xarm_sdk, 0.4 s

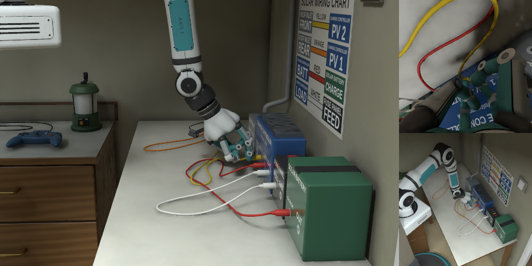R 628 -57 45, 52 -24 -82, 74 -35 57, 25, tips 0 28 100, 26 -8 108, 11 13 146, -11 12 146, -25 -8 109. Base. Camera -28 -1052 456, 45 85 -28, 89 -46 0
arm.set_servo_cartesian([627.7, -56.5, 45.0, 145.1, -0.2, 65.2])
arm.set_gripper_position(134)
arm.move_thumb(0.0, 28.0, 100.4)
arm.move_index(25.6, -8.1, 108.0)
arm.move_middle(11.0, 13.1, 146.5)
arm.move_ring(-10.9, 12.0, 146.2)
arm.move_little(-25.4, -8.5, 108.7)
base.move(0.0, 0.0, 0.0)

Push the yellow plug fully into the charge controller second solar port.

arm.set_servo_cartesian([629.4, -56.9, 45.6, 144.9, -0.3, 65.2])
arm.set_gripper_position(238)
arm.move_thumb(0.0, 28.0, 100.3)
arm.move_index(25.7, -8.1, 107.9)
arm.move_middle(13.3, 32.9, 148.9)
arm.move_ring(-8.0, 28.5, 145.0)
arm.move_little(-24.7, -8.2, 108.7)
base.move(-0.3, 0.1, 0.0)
